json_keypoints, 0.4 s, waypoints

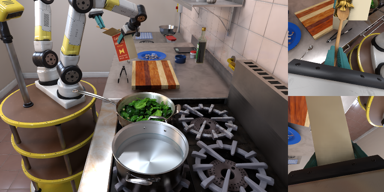R 513 -153 254, 6 67 -74, -100 8 -2, 70. L 531 103 310, -4 -66 -75, -100 8 -2, 11. Camera -427 -1225 624, 63 59 -50, 68 -73 0
{"right": {"points": [505.2, -234.0, 342.0, 557.7, -156.7, 254.5, 468.2, -149.6, 253.1]}, "left": {"points": [535.8, 182.7, 399.5, 515.8, 104.3, 309.6, 546.5, 101.8, 310.2]}}

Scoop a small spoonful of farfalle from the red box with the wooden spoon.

{"right": {"points": [503.4, -240.7, 323.3, 560.2, -149.2, 255.4, 476.4, -143.7, 245.5]}, "left": {"points": [516.6, 176.0, 423.4, 513.7, 103.3, 327.5, 533.5, 102.1, 329.9]}}
